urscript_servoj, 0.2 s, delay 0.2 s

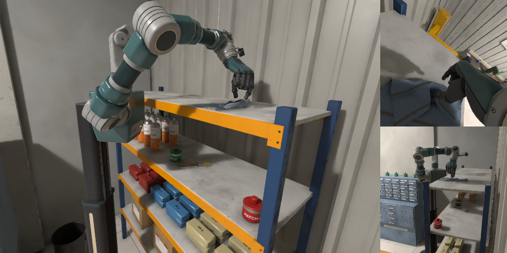R joints 140 17 -113 84 101 -100 102, 548 -53 1448, 0 0 -100, 67 -74 0, 18, tips 15 24 124, 15 70 125, 7 43 74, -10 40 66, -22 39 59. Torso joints 873. Camera 427 -751 1490, -9 97 -24, 99 10 3
servoj([2.4405, 0.2972, -1.9722, 1.4693, 1.7572, -1.7508, 1.7770])
rq_move(208)
set_thumb([0.015, 0.024, 0.124])
set_index([0.015, 0.070, 0.125])
set_middle([0.007, 0.043, 0.074])
set_ring([-0.010, 0.040, 0.066])
set_little([-0.022, 0.039, 0.059])
set_torso([0.873])

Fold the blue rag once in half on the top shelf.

servoj([2.4826, 0.3746, -1.9043, 1.5623, 1.7461, -1.6545, 1.6094])
rq_move(193)
set_thumb([0.015, 0.019, 0.124])
set_index([0.015, 0.075, 0.125])
set_middle([0.006, 0.044, 0.074])
set_ring([-0.010, 0.040, 0.065])
set_little([-0.021, 0.039, 0.060])
